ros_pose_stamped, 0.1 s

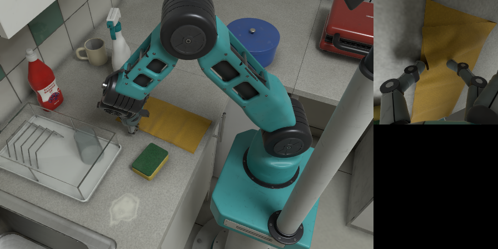R 439 26 28, 10 -43 -90, 20 -87 44, 30, tips 0 -23 122, 19 86 108, 0 22 123, -19 85 110. Camera 47 579 833, 24 -58 -78, -92 -39 0
pose: {position: {x: 0.4394, y: 0.0259, z: 0.0279}, orientation: {x: 0.967, y: 0.111, z: 0.024, w: 0.227}}
gripper: {position: 0.0298}
thumb: {thumb_x: 0.0000, thumb_y: -0.0229, thumb_z: 0.1216}
index: {index_x: 0.0193, index_y: 0.0863, index_z: 0.1081}
middle: {middle_x: 0.0000, middle_y: 0.0216, middle_z: 0.1233}
ring: {ring_x: -0.0193, ring_y: 0.0848, ring_z: 0.1098}

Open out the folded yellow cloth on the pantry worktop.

pose: {position: {x: 0.4400, y: 0.0218, z: 0.0279}, orientation: {x: 0.967, y: 0.111, z: 0.024, w: 0.227}}
gripper: {position: 0.0300}
thumb: {thumb_x: 0.0000, thumb_y: -0.0236, thumb_z: 0.1216}
index: {index_x: 0.0193, index_y: 0.0868, index_z: 0.1088}
middle: {middle_x: 0.0000, middle_y: 0.0215, middle_z: 0.1236}
ring: {ring_x: -0.0193, ring_y: 0.0864, ring_z: 0.1091}
